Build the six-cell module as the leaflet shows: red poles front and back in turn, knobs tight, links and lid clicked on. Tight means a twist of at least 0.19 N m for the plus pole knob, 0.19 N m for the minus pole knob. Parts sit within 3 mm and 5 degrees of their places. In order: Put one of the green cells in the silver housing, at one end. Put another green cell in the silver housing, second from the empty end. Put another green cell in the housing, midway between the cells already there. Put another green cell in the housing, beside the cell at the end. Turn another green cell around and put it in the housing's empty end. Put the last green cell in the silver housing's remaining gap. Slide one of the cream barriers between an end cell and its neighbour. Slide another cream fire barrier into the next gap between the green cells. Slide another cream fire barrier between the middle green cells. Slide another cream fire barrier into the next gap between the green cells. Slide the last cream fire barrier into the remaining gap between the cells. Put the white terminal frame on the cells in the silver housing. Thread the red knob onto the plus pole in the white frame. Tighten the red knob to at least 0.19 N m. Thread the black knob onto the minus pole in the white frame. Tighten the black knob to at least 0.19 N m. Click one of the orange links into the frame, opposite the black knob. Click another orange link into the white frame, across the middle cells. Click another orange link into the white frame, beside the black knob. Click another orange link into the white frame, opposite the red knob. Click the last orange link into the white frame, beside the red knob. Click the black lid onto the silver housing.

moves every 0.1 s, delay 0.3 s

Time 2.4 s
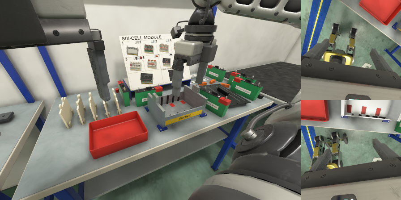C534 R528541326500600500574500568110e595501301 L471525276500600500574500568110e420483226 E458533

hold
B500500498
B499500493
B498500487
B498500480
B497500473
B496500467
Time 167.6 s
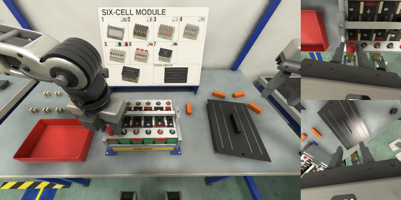C549 R581555297500600500587500451044e629519247 L472578286500600500600500501033e401509286 E500549

L500500500500446500500e501494499
L500500500500445500500
L500500500500445500500
L500500500501445500500e501494499
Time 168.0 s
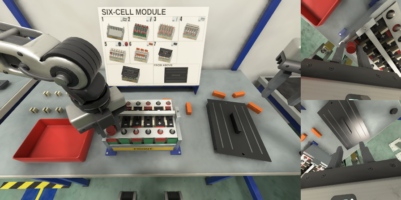C549 R581555297500600500587500451044e629519247 L472578286500600500567500574033e402507286 E500549

L500500500501445500500
L500500500500446500500e502493499
L500500500500446500500
L500500500500445500500
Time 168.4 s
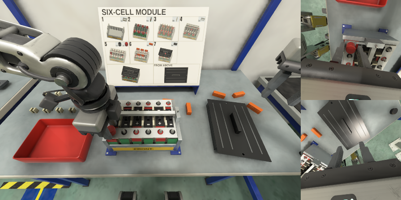C549 R581555297500600500587500451044e629519247 L472578286500600500489499599033e402505285 E500549

L500500500500445500500e501494498
L500499500500446500500
L500499500500448500500
L500500500501457500500
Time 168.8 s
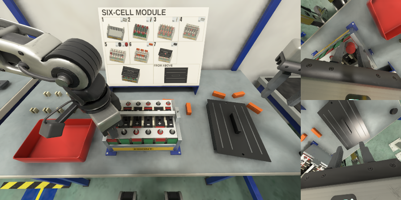C549 R581555297500600500587500451044e629519247 L472579286500600500426500567033e403503285 E500549

L500500500501470500500e503494499
L500500500500484500500
hold
hold
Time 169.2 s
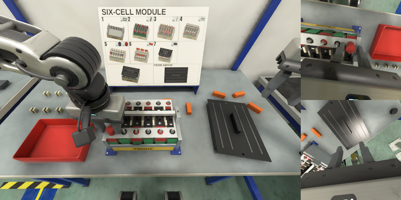C549 R581555297500600500587500451044e629519247 L472578286500600501400500499033e404500284 E500549

L500500500500508500467
L500500500500518500500
L499500500500532500500
L499500500500544500500e499504501
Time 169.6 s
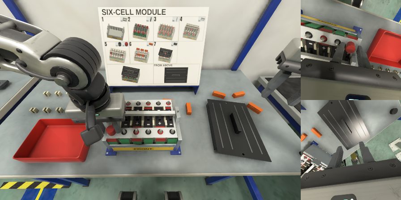C549 R581555297500600500587500451044e629519247 L472578286500600500400500498023e404500284 E500549

L499500500500550500500
L499500500500551500500
L499500500500551501500
L499500500500551501500e499503501
